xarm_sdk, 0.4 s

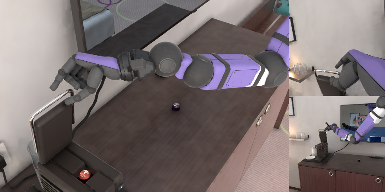R 641 -405 1327, 82 -23 -52, 1 -91 42, 13, tips 15 25 122, 15 70 123, 7 36 87, -8 31 79, -18 32 70. Camera 953 51 1779, -60 -45 -66, -60 80 0
arm.set_servo_cartesian([641.3, -405.1, 1326.9, 141.2, -47.8, 31.6])
arm.set_gripper_position(117)
arm.move_thumb(14.7, 25.3, 122.1)
arm.move_index(15.0, 69.7, 122.8)
arm.move_middle(6.6, 36.4, 86.6)
arm.move_ring(-8.3, 30.9, 78.5)
arm.move_little(-18.1, 32.2, 70.4)

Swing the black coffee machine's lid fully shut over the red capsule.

arm.set_servo_cartesian([642.2, -404.2, 1326.1, 141.0, -47.7, 31.8])
arm.set_gripper_position(59)
arm.move_thumb(14.7, 30.8, 122.1)
arm.move_index(15.4, 64.7, 122.3)
arm.move_middle(6.5, 36.4, 86.7)
arm.move_ring(-8.4, 31.3, 77.3)
arm.move_little(-17.9, 32.6, 70.2)
